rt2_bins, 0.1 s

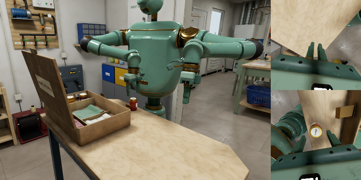R 262 -2 114, -1 0 -100, 99 -12 -1, 72. L 385 360 182, 17 2 -98, -98 -10 -17, 13. Base. Camera 1068 577 438, -78 -55 -30, -58 82 1

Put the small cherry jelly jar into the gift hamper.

0 127 129 123 128 128 128 82 128 128 128 128 128 128 224 128 128 128
